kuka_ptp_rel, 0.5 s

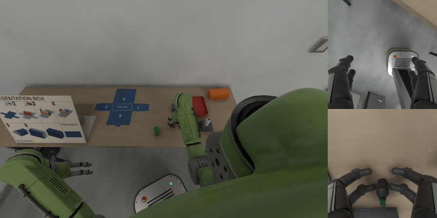R joints 16 -26 49 83 130 134 52, 396 -287 5, 0 0 -100, 46 89 0, 38, tips 18 -28 132, 18 26 131, -18 22 129, -18 -22 129. L joints 23 -36 62 93 105 165 172, 348 312 89, 0 0 -100, 0 -100 0, 126, tips 18 74 147, 18 -74 147, -18 -74 147, -18 74 147. Torso joints 714. Base. Camera 95 -32 749, 50 -25 -83, -45 -89 0

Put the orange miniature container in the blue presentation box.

R: PTP_REL {A1 0.12, A2 0.03, A3 0.05, A4 -0.08, A5 -0.03, A6 0.10, A7 -0.17}
R: GRIP(83.3)
R: SET_thumb({thumb_x 0.1, thumb_y -16.0, thumb_z 13.4})
R: SET_index({index_x 0.0, index_y 19.7, index_z 15.0})
R: SET_middle({middle_x 0.0, middle_y 18.6, middle_z 16.8})
R: SET_ring({ring_x 0.0, ring_y -18.1, ring_z 16.7})
L: PTP_REL {A1 -0.21, A2 0.00, A3 0.15, A4 -0.15, A5 -0.16, A6 0.10, A7 0.09}
